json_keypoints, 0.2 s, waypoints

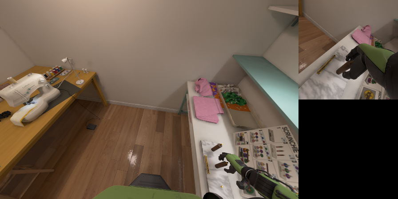R 281 -437 867, 1 1 -100, 100 5 1, 39, tips 14 19 124, 24 74 125, 6 73 125, -10 41 66. Base. Head 5 48. Camera 128 6 1584, 67 6 -74, 9 -100 0
{"arm": {"points": [279.4, -438.2, 987.4, 251.2, -438.8, 867.1, 310.3, -435.9, 867.8], "thumb": [14.4, 19.3, 124.4], "index": [23.7, 73.5, 125.4], "middle": [6.2, 73.4, 125.4], "ring": [-9.9, 40.6, 66.1]}, "base": [0.0, 0.0, 0.000], "head": [0.086, 0.837]}

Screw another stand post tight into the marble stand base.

{"arm": {"points": [279.6, -438.2, 987.4, 257.1, -438.5, 867.1, 304.8, -436.2, 867.6], "thumb": [15.4, 24.3, 123.4], "index": [23.7, 71.5, 124.4], "middle": [6.2, 71.4, 124.4], "ring": [-9.9, 40.7, 65.8]}, "base": [-0.1, 0.0, 0.000], "head": [0.087, 0.840]}
